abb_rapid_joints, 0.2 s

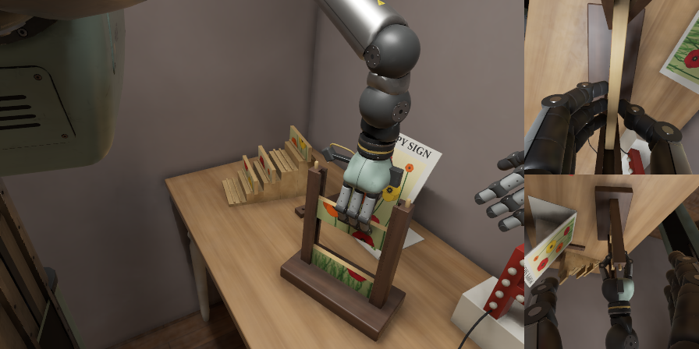R joints 104 13 -142 53 -33 75 -63, 627 -114 1130, -38 48 -79, -78 -62 0, 126, tips 0 -75 145, 23 74 147, 0 74 147, -23 74 147. L joints 95 8 -122 91 -59 4 23, 503 30 979, 0 1 -100, 86 51 0, 7, tips 0 14 145, 23 -11 146, 0 -11 147, -23 -11 147. Torso joints 908. Base. Camera 173 -411 1399, 24 82 -53, 96 -28 0
T_ROB_R: MoveAbsJ [103.8,13.0,-142.3,53.4,-33.3,75.4,-62.8], vmax, fine, tool0;
T_ROB_R: g_MoveTo 126.1;
T_ROB_R: Set_thumb [0.0,-75.3,145.1];
T_ROB_R: Set_index [23.0,73.6,146.7];
T_ROB_R: Set_middle [0.0,73.6,146.7];
T_ROB_R: Set_ring [-23.0,73.6,146.7];
T_ROB_L: MoveAbsJ [94.8,8.4,-122.0,90.8,-58.9,4.1,22.8], vmax, fine, tool0;
T_ROB_L: g_MoveTo 6.9;
T_ROB_L: Set_thumb [0.0,13.8,145.3];
T_ROB_L: Set_index [23.0,-11.2,146.0];
T_ROB_L: Set_middle [0.0,-10.8,147.3];
T_ROB_L: Set_ring [-23.0,-10.6,147.4];
Set_torso [907.8];
Set_base [0.0,0.0,0.0];

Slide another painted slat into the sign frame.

T_ROB_L: MoveAbsJ [94.2,8.3,-122.2,90.5,-58.6,3.6,22.7], vmax, fine, tool0;
T_ROB_L: g_MoveTo 0.0;
T_ROB_L: Set_thumb [0.0,0.5,139.9];
T_ROB_L: Set_index [23.0,-4.8,143.5];
T_ROB_L: Set_middle [0.0,-1.0,143.4];
T_ROB_L: Set_ring [-23.0,-2.1,144.2];
Set_base [0.0,-0.2,0.0];
